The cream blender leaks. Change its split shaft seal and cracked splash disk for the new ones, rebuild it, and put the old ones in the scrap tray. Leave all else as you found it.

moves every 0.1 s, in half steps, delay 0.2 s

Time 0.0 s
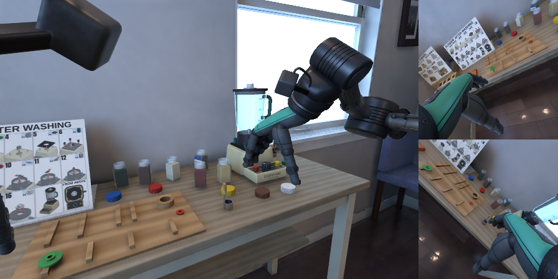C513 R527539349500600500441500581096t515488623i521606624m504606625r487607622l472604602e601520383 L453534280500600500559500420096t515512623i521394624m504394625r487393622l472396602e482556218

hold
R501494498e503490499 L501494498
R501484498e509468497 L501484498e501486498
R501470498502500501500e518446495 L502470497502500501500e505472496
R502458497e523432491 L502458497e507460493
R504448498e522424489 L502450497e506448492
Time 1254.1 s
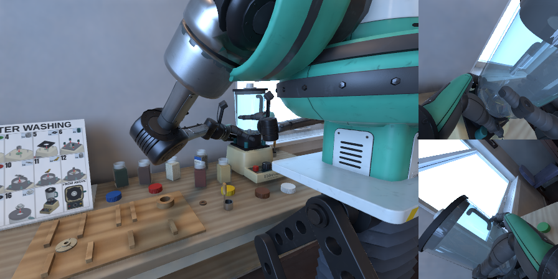C513 R542527462450500587587500550096t515481620i521610622m504609623r487608621l472605601e623515420 L538548466592538513514500401096t514517621i520387621m504391624r487392621l472390597e470522356

Lt500503498i501499497l500502502
Lt501500500i500504503
Lt501498501i500507506l500502502
Lt500498501i500506504
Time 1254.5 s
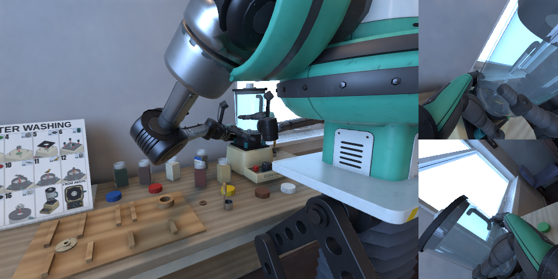C513 R542527462450500587587500550096t515481620i521610622m504609623r487608621l472605601e623515420 L538548465592538513514500401096t515522618i521381616m504387621r488386618l472388597e470522356

hold
hold
R500496500 Lt500499500
R500494500
hold
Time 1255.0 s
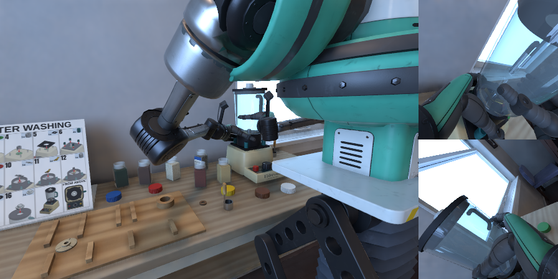C513 R542527462450500587587500550096t515481620i521610622m503609623r487608621l472605601e623515420 L538548466592538513514500401096t515519619i521387620m504387621r488386618l472389597e470522356

R502492501500496500500
R503494502500490500500
R505494503502484501500
R504496501502478501500
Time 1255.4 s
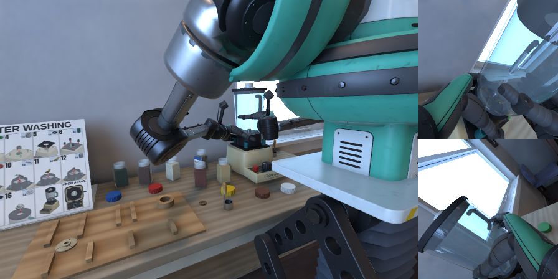C513 R542526463448501585585500552096t514481620i520610622m503609623r487608621l472605601e625514420 L538548466592538513514500401096t515519619i521387620m504387621r488386618l472389597e470522356

R506498502500476500500
R506498502500474500500
R508498503500474500500
R507496505500472500500
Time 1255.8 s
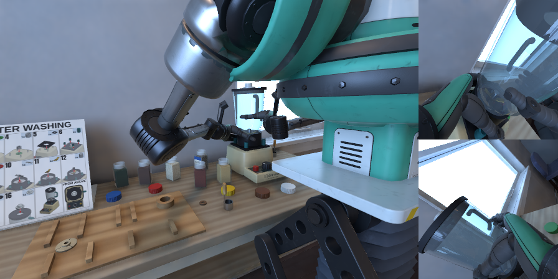C513 R542526463433500574574500567096t513481620i521610622m503609623r487608621l472605601e633510420 L538548466592538513514500401096t515519619i521387620m504387621r488386618l472389597e470522356

R507496505500470500500
R505496506500468500500
R507496507500468500500
R507496507499468502500
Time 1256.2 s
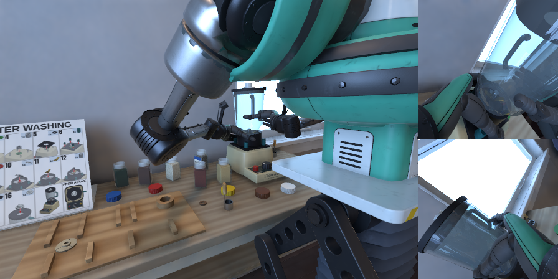C513 R543526464420500561561500580096t513481620i521609622m503609623r487608621l472605601e644504419 L538548466592538513514500401096t515519619i521387620m504387621r488386618l472389597e470522356

R504496508500466500500
R506496509500464500500
R505496511502464501500
R505496511500464500500t501516504i500483505r502491502
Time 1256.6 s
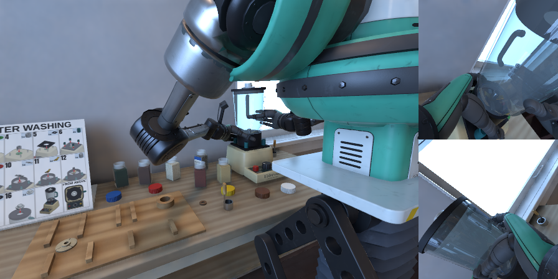C513 R543526465408500540540501592096t513481620i521609622m503609623r487608621l472605601e653497416 L538548466592538513514500401096t515519619i521387620m504387621r488386618l472389597e470522356

R503496509500464500500
R503496509500462500500e520472492
R502496511502462501500
R502496511500462500500
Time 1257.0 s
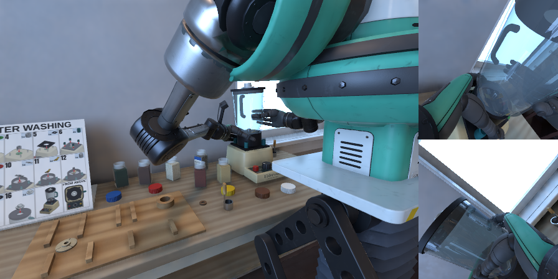C513 R543526466401500511511500599096t513481620i520609622m503609623r487608621l472605601e658492414 L538548466592538513514500401096t515519619i521387620m504387621r488386618l472389597e470522355

R502496511500464500500t503517504r501492502
R499496512500464500500
R498496513500464500500
R498496513500462500500
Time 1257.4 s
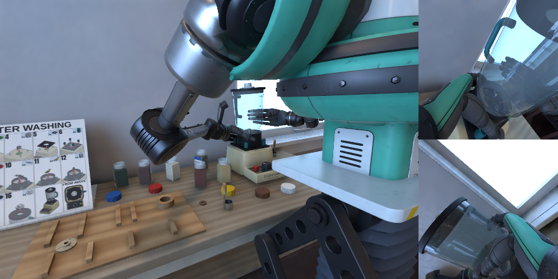C513 R543526468401500489489500599096t514481620i520609622m503609623r487608621l472605601e659490414 L538548466592538513514500401096t515519619i521387620m504387621r488386618l472389597e470522355

R498496511500462500500
R496496509500464500500
R494494508500464500500
R495494507500464500500
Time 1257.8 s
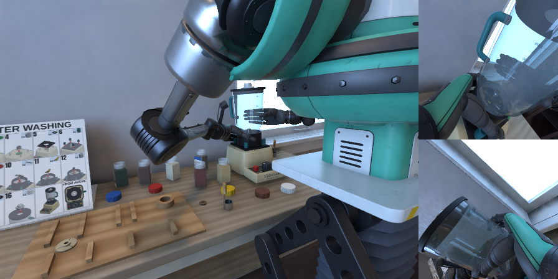C513 R543526469407500464464500593096t516481620i520609622m503609623r487607621l472605601e653486420 L538548466592538513514500401096t515519619i521387620m504387621r488386618l472389597e470522355

R495494507500466500500
R495496507500468500500
R495496507500468500500t500517504
R494496505500468500500
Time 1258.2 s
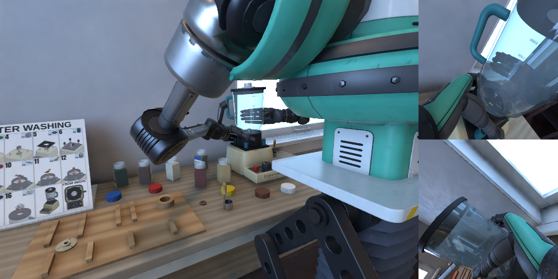C513 R542526470418500443443501582096t515481620i520609622m503609623r487607621l472605601e644484426 L538548466592538513514500401096t515519619i521387620m504387621r488386618l472389597e470522355

R494496505500470500500
R494496505500472500500
R494496505500474500500
R492496504500476500500
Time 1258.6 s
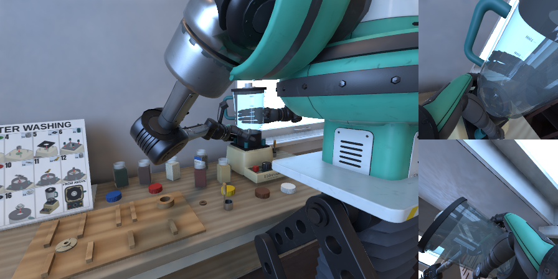C513 R542526471432500426426501568096t514481620i520608623m503609623r487607622l472605601e632485430 L538548466592538513514500401096t515519619i521387620m504387621r488386618l472389597e470522355

R492498504500478500500
R493500503502480501500
R494500501502484501500
R496502499
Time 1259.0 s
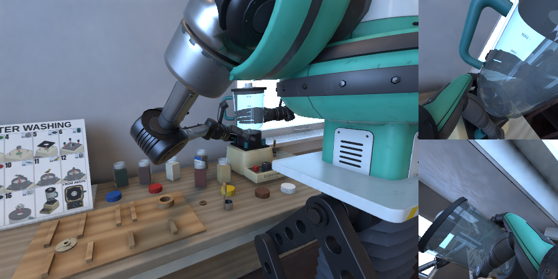C513 R541526472445500416416501555096t515481620i520608623m503609623r487607622l472605601e619489432 L538548466592538513514500401096t515519619i521387620m504387621r488386618l472389597e470522355

hold
R499502497
hold
Rt498517503i501485503r500493502
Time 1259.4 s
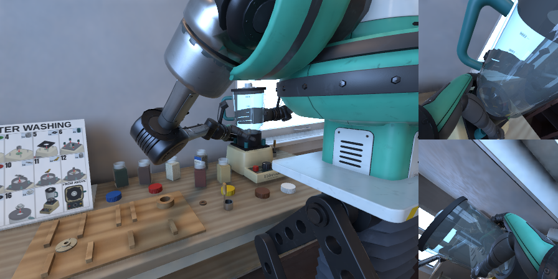C513 R541526472448500415415500552096t516481620i521608623m503608623r488607622l472605601e615490432 L538548466592538513514500401096t515519619i521387620m504387621r488386618l472389597e470522355

hold
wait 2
Rt500509503i500491503m500495501r500496501
Rt500501500i500499500m500499500r500499500
Rt500499500i500501500m500501500r500501500l500501499
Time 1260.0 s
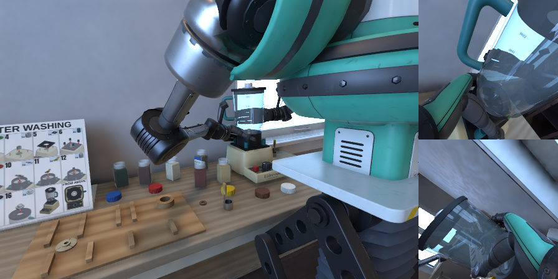C513 R541527472448500415415500552096t517481620i521609622m504609623r488607622l472605601e615491432 L538548466592538513514500401096t515519619i521387620m504387621r488386618l472389597e470522355

Rt500500499i500502499m500502499r500502499l500502499
Rt500499499i500502499m500502499r500502499l500503498
Rt500498498i500503498m500503498r500503498l500503498
Rt500495496i500508494m500508494r500511493l500509493
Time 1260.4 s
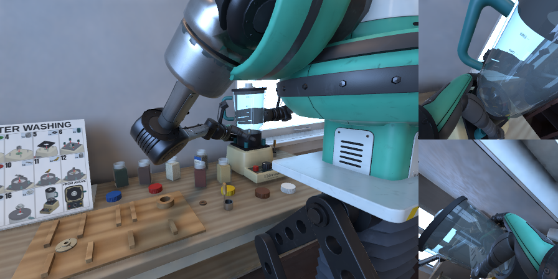C513 R541527472448500415415500552096t516479619i521611621m504610623r488609621l472607600e615491432 L538548466592538513514500401096t515519619i521387620m504387621r488386618l472389597e470522355

Rt500493494i500508495m500509494r500511493l500509493
Rt501494494i500506496r500509494
Rt499499498l500503498
Ri500501499m500501500
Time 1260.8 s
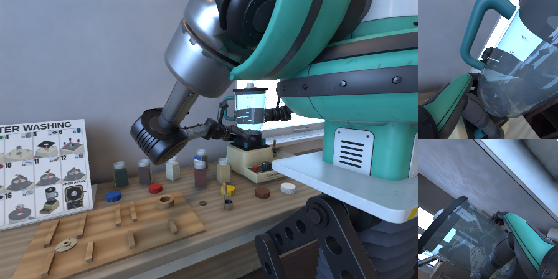C513 R540527471448500415415500552096t516471613i521619616m504619617r488619614l472616593e615490432 L538548465592538513514500401096t515519619i521387620m504387621r488386618l472389597e470522355

hold
R498500499
R498498496t499502501
R497498493t499501501
